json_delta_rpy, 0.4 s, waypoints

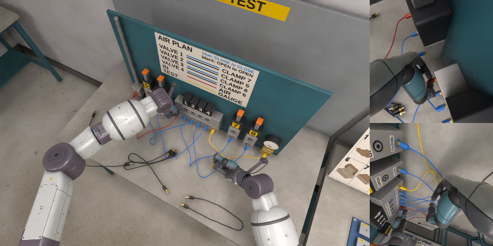R 832 9 937, 19 98 -4, 0 -4 -100, 8, tips 24 38 133, 26 79 136, 9 54 93. L 968 280 872, 27 -54 -79, 2 -82 57, 1, tips 22 -43 133, 27 -72 137, 9 -56 79. Base. Camera 469 -84 1949, 40 25 -88, 49 -87 -3

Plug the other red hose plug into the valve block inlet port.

{"right": {"position": {"x": 0.0, "y": -0.1, "z": 0.1}, "thumb": {"thumb_x": -0.5, "thumb_y": -0.7, "thumb_z": 0.0}, "index": {"index_x": 0.2, "index_y": -0.2, "index_z": 0.3}, "middle": {"middle_x": 0.0, "middle_y": 0.0, "middle_z": -0.8}}, "left": {"position": {"x": -0.3, "y": -0.3, "z": -0.3}, "grip": 0.09, "thumb": {"thumb_x": 2.2, "thumb_y": 5.3, "thumb_z": -0.1}, "index": {"index_x": -0.6, "index_y": -7.4, "index_z": -1.9}, "middle": {"middle_x": 0.0, "middle_y": 0.4, "middle_z": 8.8}}, "base": {"forward": 0.1, "left": 0.0, "turn_left": 0.0}}
